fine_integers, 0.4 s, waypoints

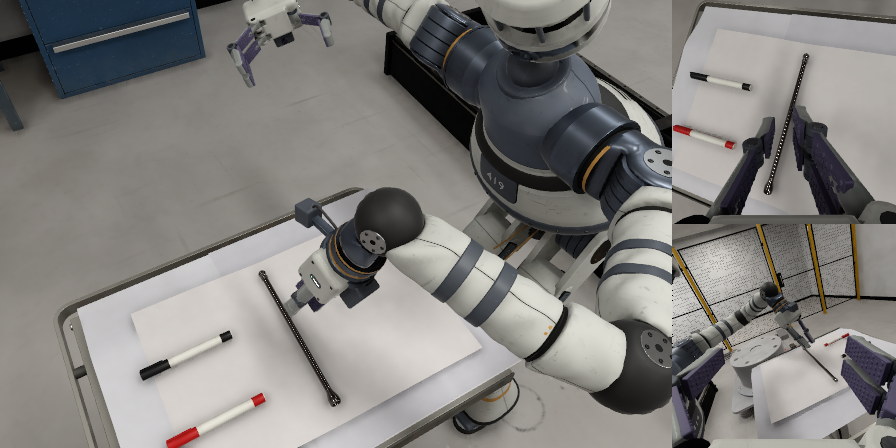R 361 -204 1047, 28 96 -7, 91 -29 -31, 120. L 493 82 885, 25 -40 -88, -95 -26 -16, 20. Camera 673 486 1512, -33 -59 -74, -87 50 -1
36139,-20419,104696,-15720,-8292,-11520,11997,49301,8161,88519,22684,-18092,6854,2018

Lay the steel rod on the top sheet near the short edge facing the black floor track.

36128,-20434,104699,-15710,-8291,-11522,12000,50087,7152,84205,22352,-22492,1314,2017
